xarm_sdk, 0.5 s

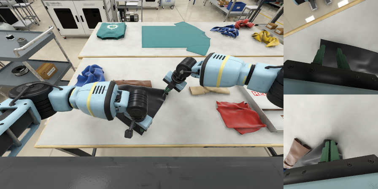R 592 -153 848, 17 22 -96, -57 -77 -27, 3. L 368 15 841, 0 1 -100, 57 82 1, 32. Base. Head 0 52. Camera 162 0 1359, 62 0 -79, 0 -100 0
right.set_servo_cartesian([592.5, -152.6, 847.9, -164.1, -0.5, -36.5])
right.set_gripper_position(19)
left.set_servo_cartesian([368.2, 15.5, 841.2, 179.6, 0.0, 145.3])
left.set_gripper_position(249)
base.move(0.0, 0.0, 0.0)
head.move(0.0, 52.0)

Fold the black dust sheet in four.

right.set_servo_cartesian([592.5, -152.7, 847.7, -164.0, -0.4, -36.5])
right.set_gripper_position(42)
left.set_servo_cartesian([365.9, 14.4, 838.5, 179.7, 0.1, 145.2])
base.move(0.0, -0.1, 0.0)
head.move(-0.1, 52.0)
